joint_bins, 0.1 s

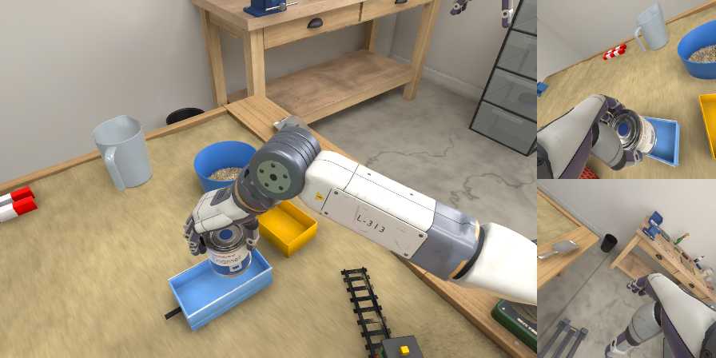R joints 110 10 -87 93 -107 90 -98, 544 66 341, 0 0 -100, 100 0 0, 96, tips 15 -12 123, 21 106 124, 4 106 125, -13 107 122, -28 104 102. L joints 15 67 11 65 50 -67 13, 480 757 135, -1 -1 -100, -76 -64 1, 66, tips 15 -9 124, 21 -90 125, 3 -90 126, -13 -83 122, -27 -85 109. Torso joints 654. Camera 124 899 596, 63 -40 -66, -56 -83 -3

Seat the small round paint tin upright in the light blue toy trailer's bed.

128 128 128 128 128 128 128 255 128 128 128 128 128 128 128 128 128 128 128 128 128 128 128 131 126 126 123 127 131 127 137 128 128 128 128 128 128 128 128 128 128 128 128 128 128 128 128
